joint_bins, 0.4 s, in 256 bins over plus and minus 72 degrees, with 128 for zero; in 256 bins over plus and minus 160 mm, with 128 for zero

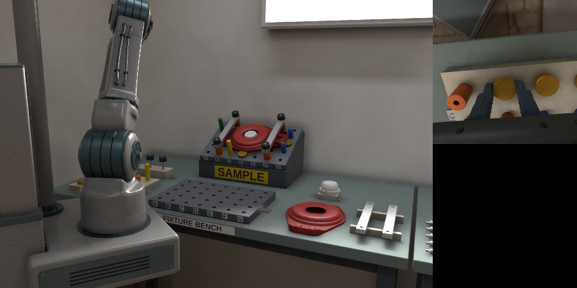R joints -56 31 27 123 -27 31 65, 143 410 33, 0 1 -100, -61 79 0, 33. Torso joints 500. Base. Camera -140 -925 455, 44 87 -22, 90 -45 0

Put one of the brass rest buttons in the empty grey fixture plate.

134 120 134 128 135 136 121 54 128 128 128 128
